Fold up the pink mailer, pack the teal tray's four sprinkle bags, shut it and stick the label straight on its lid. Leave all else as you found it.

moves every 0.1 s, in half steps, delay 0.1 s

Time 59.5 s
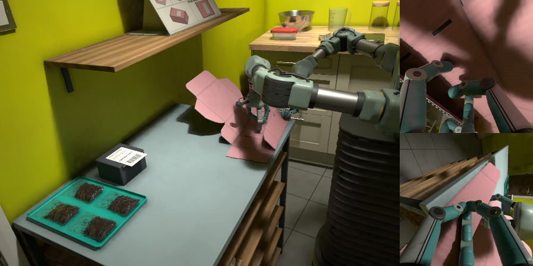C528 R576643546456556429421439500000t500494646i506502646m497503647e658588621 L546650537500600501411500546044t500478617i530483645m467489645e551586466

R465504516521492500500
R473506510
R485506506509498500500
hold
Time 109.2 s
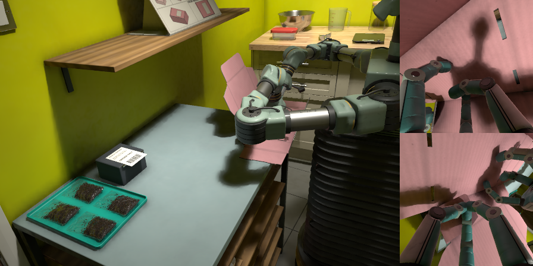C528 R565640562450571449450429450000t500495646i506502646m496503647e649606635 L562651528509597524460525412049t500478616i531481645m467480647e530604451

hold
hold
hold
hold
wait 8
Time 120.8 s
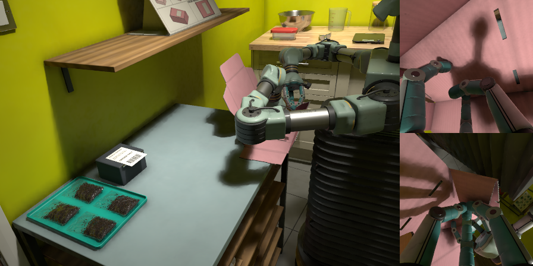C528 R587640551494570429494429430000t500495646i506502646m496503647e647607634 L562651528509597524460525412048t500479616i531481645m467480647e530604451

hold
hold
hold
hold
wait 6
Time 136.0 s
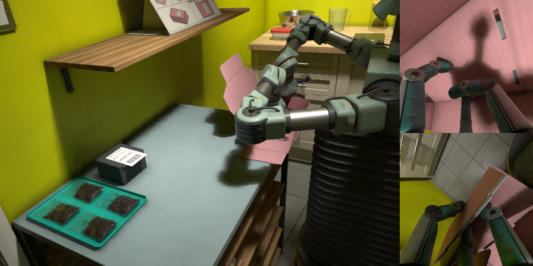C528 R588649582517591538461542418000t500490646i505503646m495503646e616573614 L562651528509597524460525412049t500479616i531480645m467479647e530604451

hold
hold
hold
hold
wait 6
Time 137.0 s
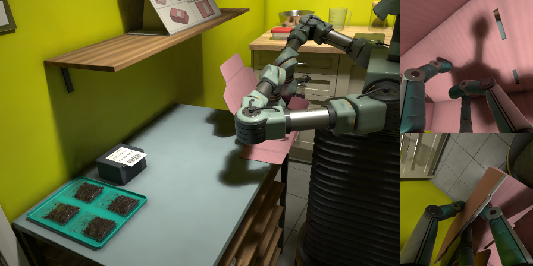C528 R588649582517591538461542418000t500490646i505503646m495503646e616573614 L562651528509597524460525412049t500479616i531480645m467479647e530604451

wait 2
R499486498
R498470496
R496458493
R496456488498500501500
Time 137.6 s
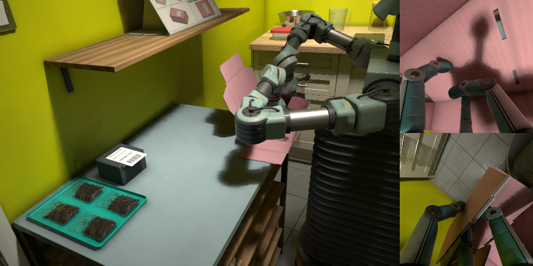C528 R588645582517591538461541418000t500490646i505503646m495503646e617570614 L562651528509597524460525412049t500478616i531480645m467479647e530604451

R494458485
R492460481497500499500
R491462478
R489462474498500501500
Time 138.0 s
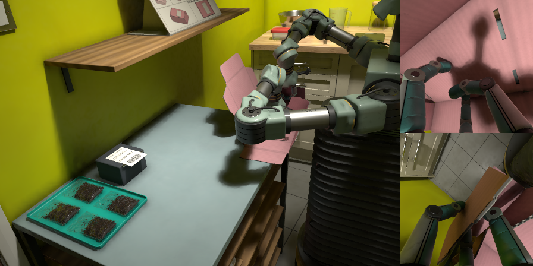C528 R587639579517592536461540417000t500490646i505503646m495503646e618567612 L562651528509597524460525412049t500479616i531480645m467479647e530604451

R490462472
R489464470498498501500
R488468468498498501500
R489470470498500501500
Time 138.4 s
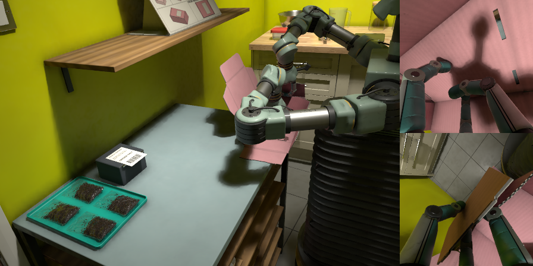C528 R585633574517592536462539416000t500490646i505503646m495503646e616563609 L562651528509597524460526412049t500478616i531480645m467479647e530604451

R493478479
R497486490
R501486497
hold
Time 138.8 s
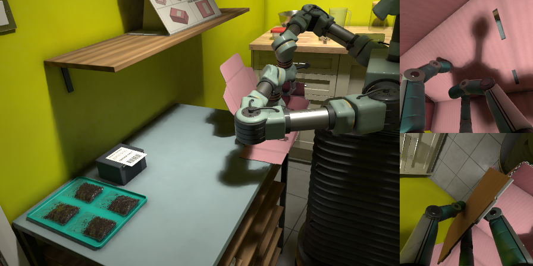C528 R583630571516592535461539416000t500491646i505504646m495504646e614561606 L562651528509597524460526412049t500479616i532480645m467479647e530604451

R502490499
hold
hold
R497494490500500500500
R493494479498500501500
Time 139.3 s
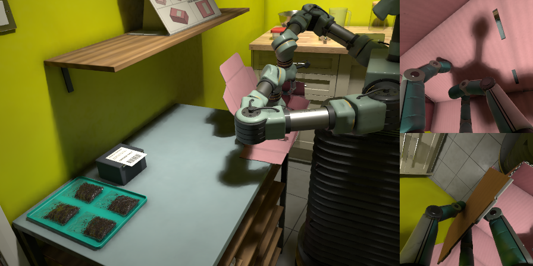C528 R583630571516592535461539416000t500491646i505504646m495504646e614561606 L562650528509597524459526412049t500478616i531480645m467479647e530604451

R489492470
R485490467
R486490469
R486492469498500501500
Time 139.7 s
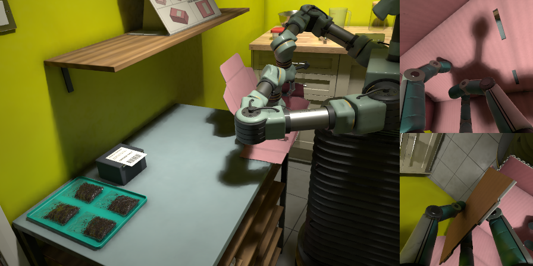C528 R581629566516593534461538416000t500491646i505504646m495504646e611561603 L562651528509597524460526412049t500479616i531480645m467479647e530604451

R491494478
hold
hold
R501492497
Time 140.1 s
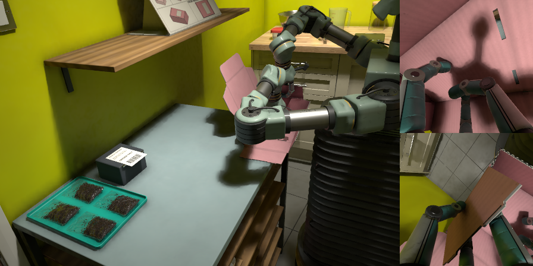C528 R579629562516593534461537416000t500491646i505504646m495504646e609561600 L562651528509597524460526412049t500478616i531480645m467479647e530604451

hold
R502498499t500519488i475485479
Rt500508494i487491488m513492489
Rt500482501i514507500m486507500
Rt500466501i531517501m466520501
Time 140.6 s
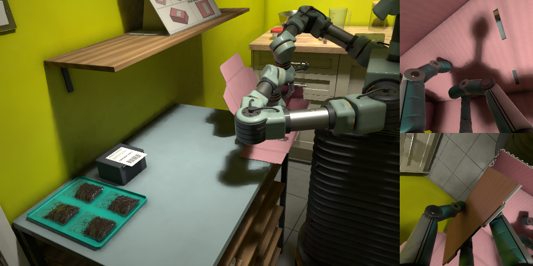C528 R579630562516593534461537416000t500489646i505503646m494504646e609562600 L562651528509597524459526412049t500479616i531480645m467479647e530604451

Rt500468501i536521502m464521502
R500498500t500470498i528516500
Rt500480497i514508499m488507499
Rt500491499
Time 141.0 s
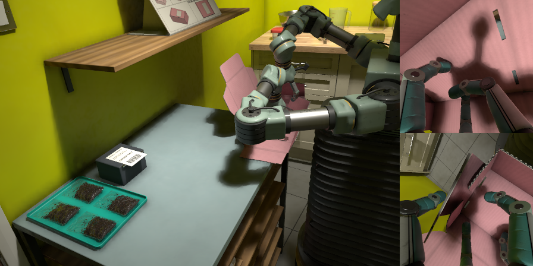C528 R579629562516593533461537416084t500445646i541524647m459524647e609561600 L562651528509597524459526412049t500478616i531480645m467479647e530604451

Rt500503501
R502486504495500503500t500507502i501501500
R504472507488500507500t500506501
R505454513476500510500t500504500
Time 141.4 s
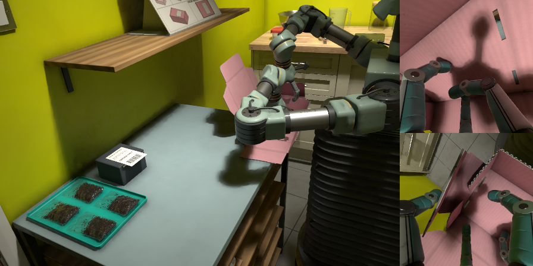C528 R579628562515594532461535415085t500448647i543525646m457525647e609561600 L562651528509597524459526412049t500479616i531480645m467478647e530604451

R508446519467500515500
R511446521462500518500t500501500
R514454522460500519500
R513464525459500517500
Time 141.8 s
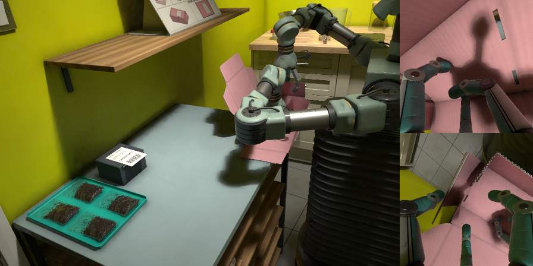C528 R580619565505599513458514410084t500450647i543525646m457525647e619561610 L562651528509597524460526412049t500478616i531480645m467479647e530604451

R511470526461500516500
R512478527461500516500
R514484527462500518500
R517494527460500519500
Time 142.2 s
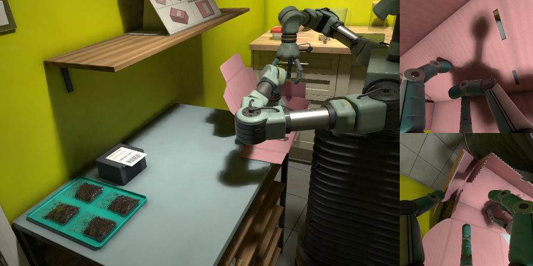C528 R582614569493599485459483411084t500450647i543525646m457525647e636571626 L562651528509597524460526412049t500479616i531480645m467479647e530604451

R516500530460500519500
R515506533460500519500
R515508533461500516500
R515512533461500516500
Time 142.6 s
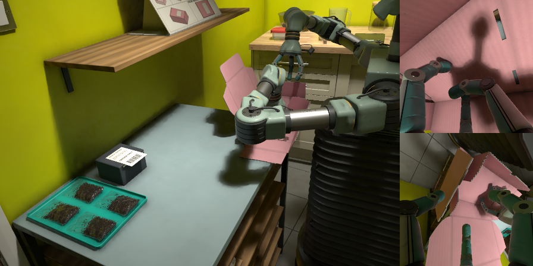C528 R585614574482590461462457418084t500450647i543525646m457525647e650584634 L562651528509597524460525412049t500479616i531480645m467479647e530604451

R514512531461500516500
R512516527460500519500
R509518522460500519500
R508524519460500519500
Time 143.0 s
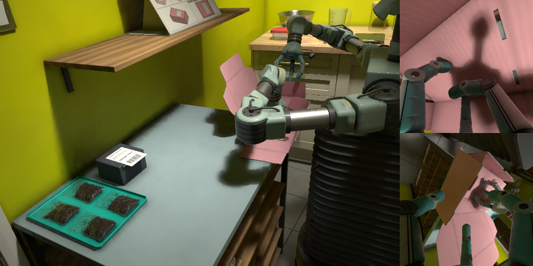C528 R587617579474578443467437429084t500450647i543525646m457525647e661593637 L562651528509597524460525412049t500478616i531480645m467479647e530604451

R506528515462500518500
R506530511467500515500
R505526504474502511500
R503516501485502506500
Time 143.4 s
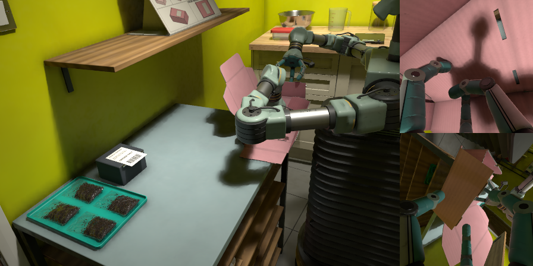C528 R587621581467560427475420446084t500450647i543525646m457525647e672603638 L562651529509597524460525412049t500479616i531480645m467479647e530604451

R502506499493500504500
hold
hold
hold
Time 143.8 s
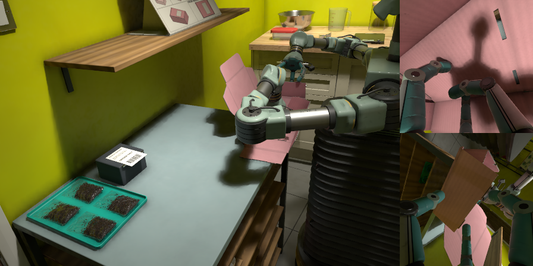C528 R588623581465555424477417450084t500450647i543525646m457525647e676606638 L562651529509597524460525412049t500478616i531480645m467479647e530604451

R505500509496500502500
R509502522493500504500
R514512535487500505500
R514522535483500507500
R510534524483500507500
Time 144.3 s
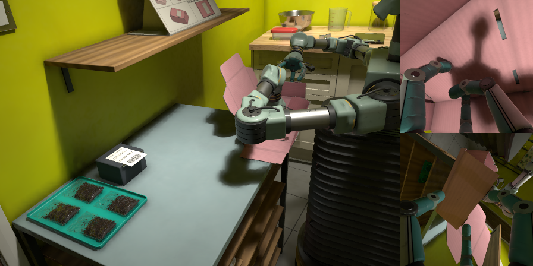C528 R590624585464550421479414454084t500450647i543525646m457525647e680608638 L562651529509597524459525412049t500479616i531480645m467479647e530604451

R506540506486500507500
R502540495489500506500
R497532490493500504500
R492510481
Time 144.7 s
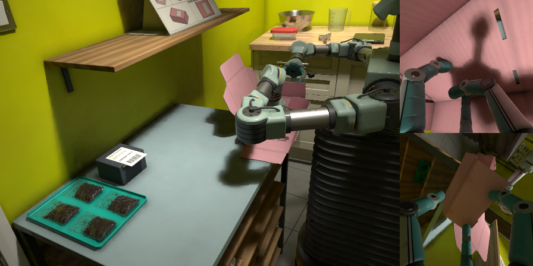C528 R591630587462542418482409462084t500450647i543525646m457525647e683611637 L562651529509597524460525412049t500478616i531481645m467479647e530604451

R487490471502500499500
R485478463507500496500
R482476462509500495500
R481480460511500494500
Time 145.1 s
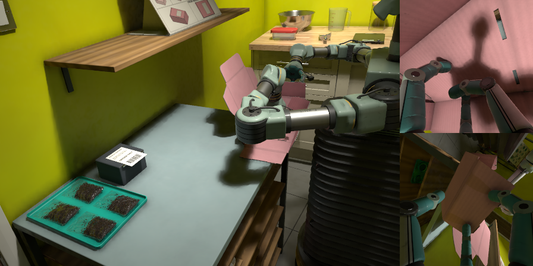C528 R589630583462542418482409462084t500450647i543525646m457525647e681612637 L562651529509597524459525412049t500479616i531481645m467479647e530604451

R481484460511500494500
R482488457513502495500
R483492455515500494500
R482494453517500493500e451478501
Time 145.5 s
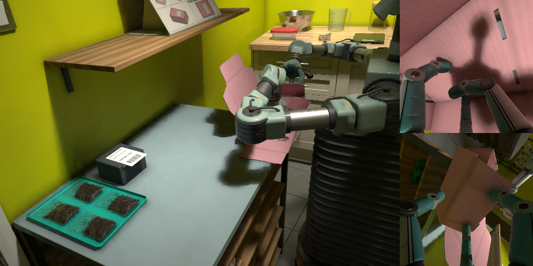C528 R585628575464550421479413455084t500450647i543525646m457525647e673610638 L562651529509597524459525412049t500478616i531481645m467479647e530604451

R480496454519500492500
R480498458522500491500
R483502459524500490500
R485506463527500488500
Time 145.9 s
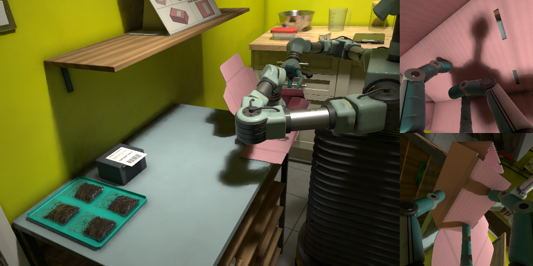C528 R582628568467561428474421444084t500450647i543525646m457525647e663605638 L562651529509597524459525412049t500479616i531480645m467479647e530604451

R487510466526500489500
R490506476518500491500
hold
R500500496504500498500
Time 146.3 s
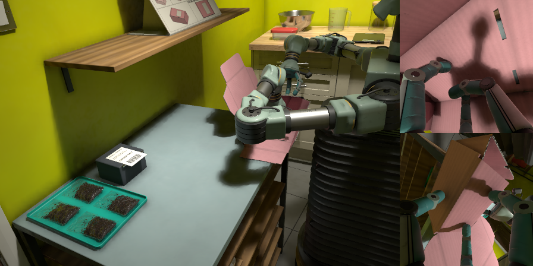C528 R579629563471572437470430435084t500450647i543526646m457526646e655601637 L562651529509597524459525412049t500479616i531480645m467479647e530604451

Ri500499500
Rm500499500
R499502498502500499500m500498500
R497506490507500496500
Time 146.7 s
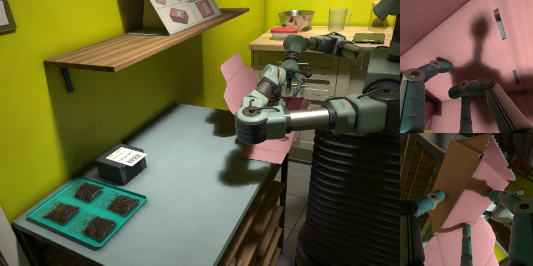C528 R579630563471573438469431434085t500450647i543526646m457526646e654601637 L562651529509597524459525412049t500478616i531480645m467479647e530604451

R492512481512500493500
R491516480518500491500
R493516483519500490500i501497500
R497516490520500491500m500496501
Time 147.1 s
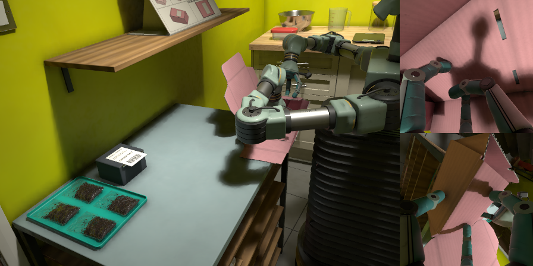C528 R578631560474578443467438429086t500450647i543527646m457528646e648598635 L562651528509597524459525412049t500479616i531480645m467479647e530604451

R499516494520500491500i500495501m500494501
R500520496521500489500i500494501
R500524496521500489500i500493501m500493500
R499526494i499492501m500492500
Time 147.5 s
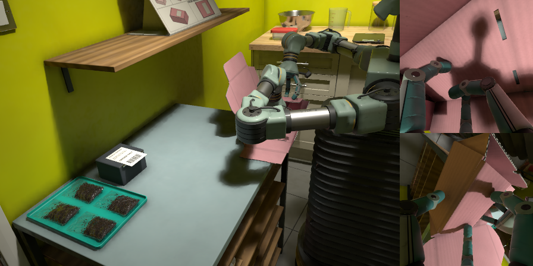C528 R578632560477585452465447423088t500450647i544530646m457530646e643593633 L562651529509597524459525412049t500478616i531481645m466479647e530604451

Ri499491502m500491501
R500528496508502494500i499490502m501490501
Ri498489502m501489501
Ri498488502m501488501
R500526496506500494500i498487502m501487501
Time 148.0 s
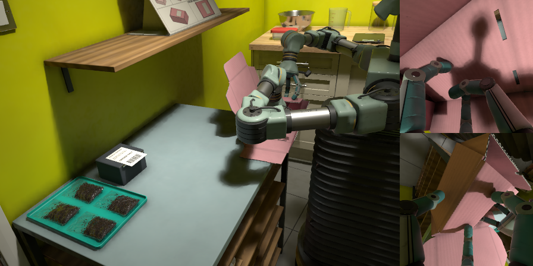C528 R578631560478586454464449422088t500450647i544530646m457530646e642592633 L562651528509597524459525412049t500479616i531480645m466479647e530604451

R501518497499500498500i498486502
R503510501494500501500i498485502m501486501
R506502506488502504500i498485502m500485501
R506496508488502507500i498485501
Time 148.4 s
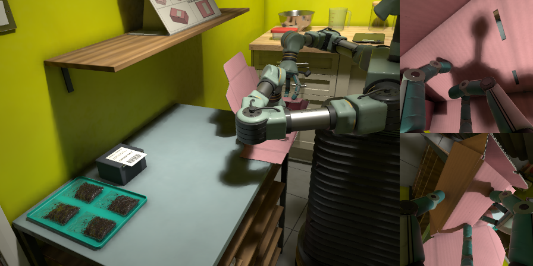C528 R578631560477583449465444425084t500450647i544525648m456524647e645595634 L562651528509597524460526412049t500478616i531480645m467478647e530604451

R506498508489500506500
R506500506493500504500i498492499m501492499
Ri499493498m500495499
Ri500495498m500497499
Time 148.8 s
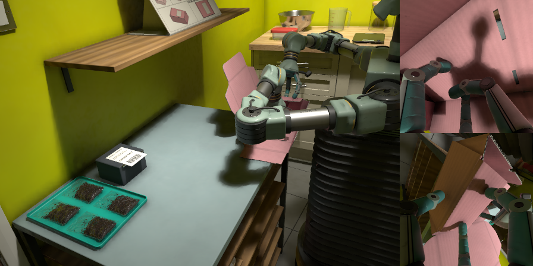C528 R579630561474579445467439428080t500450647i543518648m456516647e649597635 L562651528509597524460525412049t500479616i531480645m467479647e530604451

Rm500499500
Ri501498499m500501500
Ri501500500m500502500
Ri501501500m500503500 L503514496496502500500
Ri501502500m499503500 L500502496496506500500
Ri501503500m499504500 L499486494496512502500
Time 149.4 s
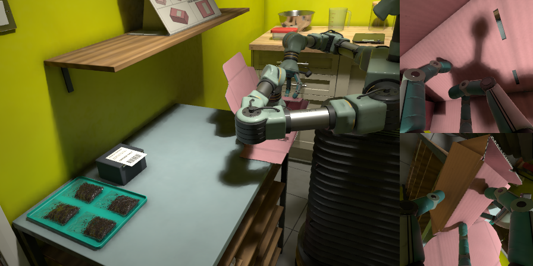C528 R579630562474579445466439428081t500450647i544518646m456518647e649597635 L562651528509597524459525412049t500478616i531480645m467479647e530604451

Ri501503500m500504500 L501460488497520504500t500500504
Ri500504500m500504500 L504438486501528506500t500500501
Ri500504500m501505500 L510428488504532507500
Ri499505500 L518434491504534507500t500500499
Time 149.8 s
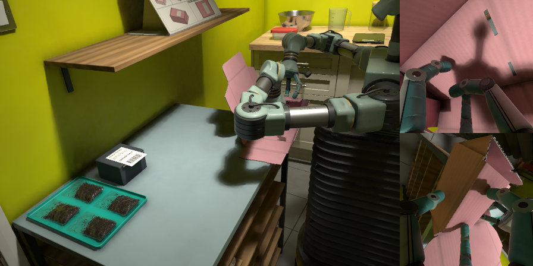C528 R579631562475579445466439428083t500450647i544521646m456522647e649597635 L562645527510597522449524417049t500479618i531481646m466480648e530599451

Ri499505500m501502500 L527438490502534508500
Rm500499500 L539442488502536508500
Ri500501500m500499500 L552448486504538507500t500500497
Ri500499500 L560460482504536507500
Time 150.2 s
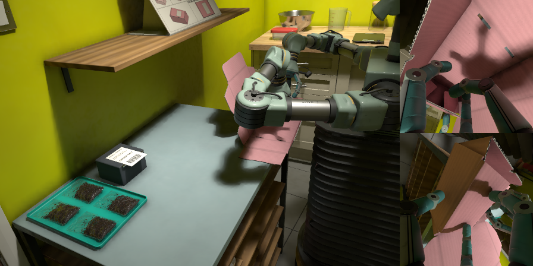C528 R579631562475579445466439428084t500450647i543527646m457526646e649597635 L566634526510597522432522430049t500479617i531481646m466480648e530591452

Rm499499500 L567478473503526505500
Ri500499500 L572494469502514504500t500500499
L560512473
L540524481500502500500
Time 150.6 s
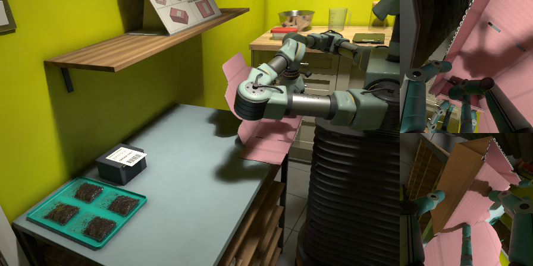C528 R579631562474579445466439428084t500450647i543526646m457525646e649597635 L577629522510597522420521444049t500479614i531481646m466480648e531587455

L519536492
L505540497t500500501
L496530502
L490514503t500500502
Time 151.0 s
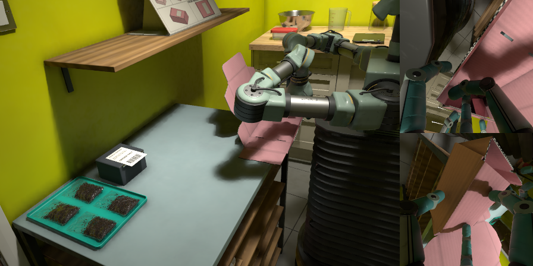C528 R579631562474579445467439428084t500450647i543526646m457525646e649597635 L582636520510597522419520444049t500478614i531481646m466480648e530592457

Rm499499501 L483502507
L479498507t500500502
L476498510t500500502
L476498510t500500502
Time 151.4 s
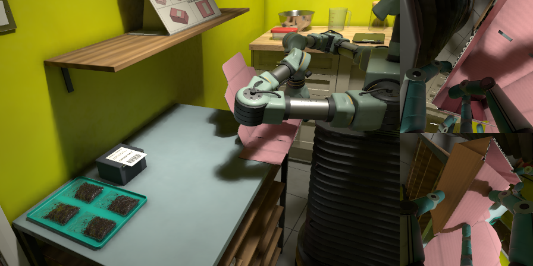C528 R579631562474579445467439428084t500450647i543526646m457525647e649597635 L579637521510597522419521445049t500478617i531481646m466480648e530592455

L478498509t500501502
L483498507t500500501
Lt500500498
hold
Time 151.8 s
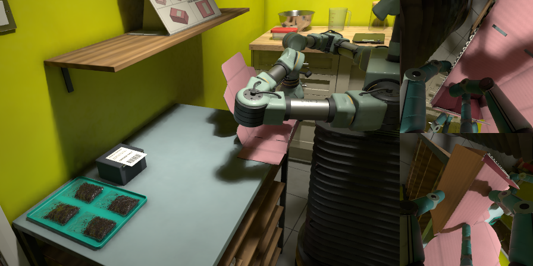C528 R579631562474579445466439428085t500450647i543526646m456525647e649597635 L575637523510597522419521445049t500479619i532481646m466480648e530592454

Rm500499499 Lt500500498
Rm501499499
hold
hold
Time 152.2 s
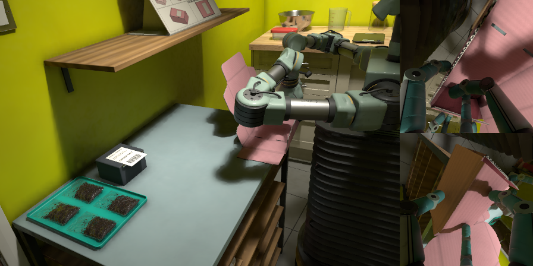C528 R579631562474579445466439428085t500450647i543526646m456525646e649597635 L575637523510597522419521445050t500479616i532481646m466480648e530592454

L510496493t500500501
L519496488t500500502
Rm502499500 L526494484t500500501
L527492483t500500498
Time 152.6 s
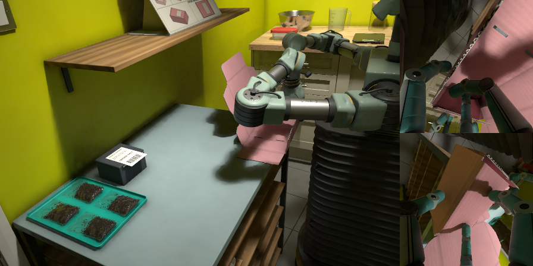C528 R579631562474579445466439428085t500450647i543526646m456525646e649597635 L577637522510597522419521444049t500479618i532481646m466480648e530592454

Rm502499501 L517476484t500500497
L502460483
L483440477501496497500t500500499
Rm502499500 L471432470502492495500
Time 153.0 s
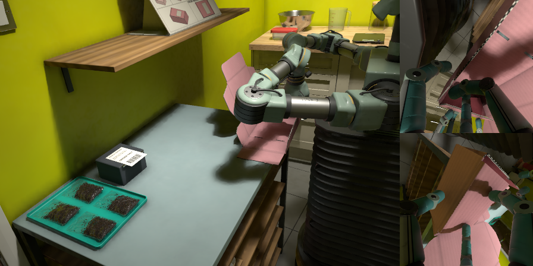C528 R579631562474579445466439428085t500450647i543526646m456525647e649597635 L579632519510597522419521444049t500479615i531481646m466480648e530590454

L455434463505486493500
L442442458506482490500t500500501
Rm502499500 L427450455506480490500
L415456454506478490500t500500502
